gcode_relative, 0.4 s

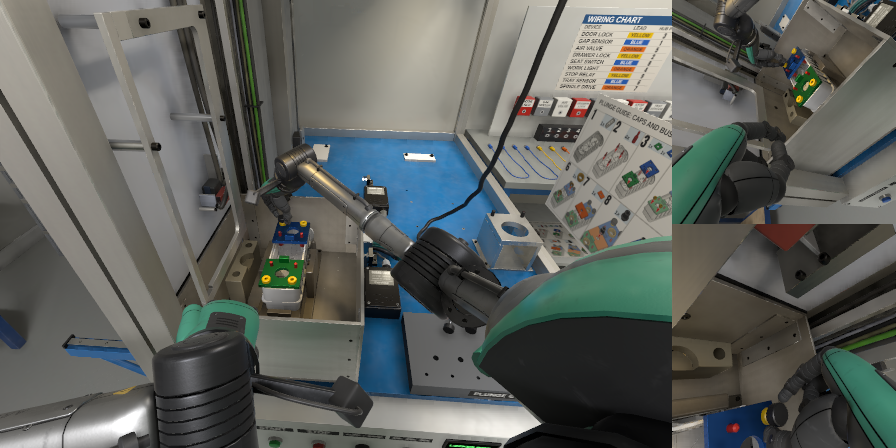R 677 -317 983, 5 -21 -98, 98 19 1, 15, tips 15 26 124, 15 68 126, 7 44 68, -10 41 60, -22 40 55. L 319 -63 1072, 26 25 -93, -83 55 -9, 0, tips 33 -78 95, 29 -110 121, 5 -40 64, -10 -37 59, -22 -38 54. Base. Head -36 36. Camera 83 -51 1438, 65 -47 -60, -58 -81 2

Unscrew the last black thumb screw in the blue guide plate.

T1 G91 G1 X-0.6 Y0.4 Z0.9 A-0.4 B0.3 C0.9 S7.4
T1 M100 (thumb) -0.1 5.0 0.0
T1 M100 (index) -0.1 -4.9 0.7
T1 M100 (middle) -1.0 -1.0 7.1
T1 M100 (ring) 0.1 -0.7 6.3
T1 M100 (little) -0.4 -0.1 2.9
